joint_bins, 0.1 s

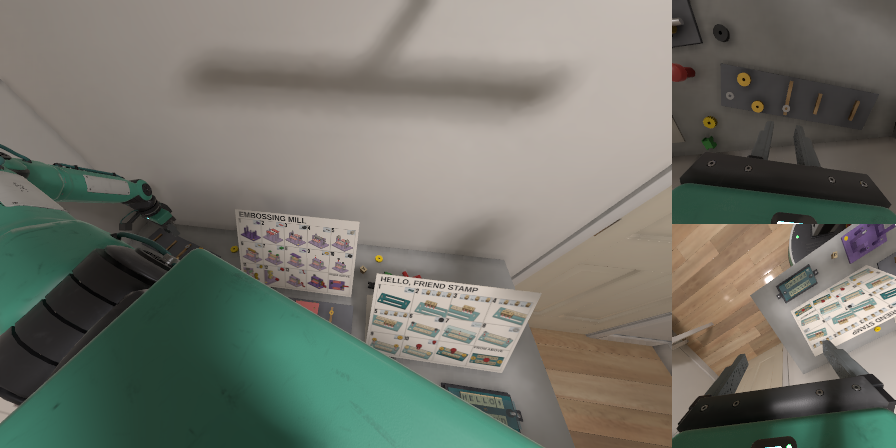R joints 48 77 -24 126 -83 115 -134, 406 -410 495, 0 0 -100, 0 100 0, 110. L joints 10 93 -66 66 125 -43 -38, 265 836 132, 0 0 -100, -7 100 -1, 30. Torso joints 841. Base. Head 29 52. Camera 119 37 826, 54 30 -78, 48 -88 0

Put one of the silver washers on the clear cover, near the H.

128 128 128 128 128 128 128 255 128 121 129 121 126 128 127 70 128 128 128 128 128 128
